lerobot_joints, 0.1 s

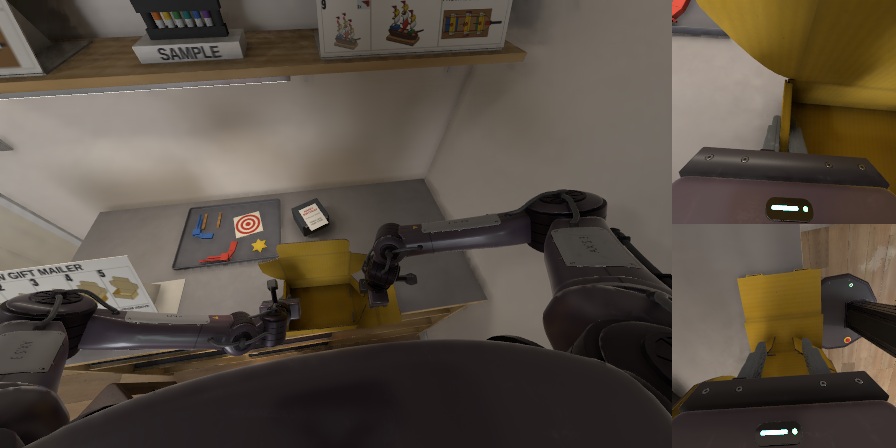R joints 66 43 -108 110 -62 -29 67, 332 -154 885, 2 0 -100, -100 7 -2, 51. L joints 52 40 -122 105 12 -61 -79, 377 117 839, 58 -3 -82, -5 -100 0, 9. Torso joints 888. Base. Head -9 54. Camera 126 -11 1589, 57 -9 -82, -15 -99 0
{"right_j1.pos": 66.2, "right_j2.pos": 42.5, "right_j3.pos": -108.3, "right_j4.pos": 109.6, "right_j5.pos": -61.8, "right_j6.pos": -28.7, "right_j7.pos": 67.0, "right_grip.pos": 46, "left_j1.pos": 51.9, "left_j2.pos": 40.0, "left_j3.pos": -122.3, "left_j4.pos": 105.4, "left_j5.pos": 12.2, "left_j6.pos": -61.0, "left_j7.pos": -79.1, "left_grip.pos": 8, "t1.pos": 888.2, "forward.pos": 0.0, "left.pos": 0.0, "turn_left.pos": 0.0, "pan.pos": -8.6, "tilt.pos": 54.4}

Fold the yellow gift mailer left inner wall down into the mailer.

{"right_j1.pos": 64.4, "right_j2.pos": 41.8, "right_j3.pos": -109.1, "right_j4.pos": 106.9, "right_j5.pos": -59.1, "right_j6.pos": -29.3, "right_j7.pos": 64.5, "right_grip.pos": 46, "left_j1.pos": 52.4, "left_j2.pos": 38.6, "left_j3.pos": -124.2, "left_j4.pos": 104.4, "left_j5.pos": 14.7, "left_j6.pos": -61.7, "left_j7.pos": -79.7, "left_grip.pos": 6, "t1.pos": 888.0, "forward.pos": 0.1, "left.pos": 0.0, "turn_left.pos": 0.0, "pan.pos": -8.6, "tilt.pos": 54.4}
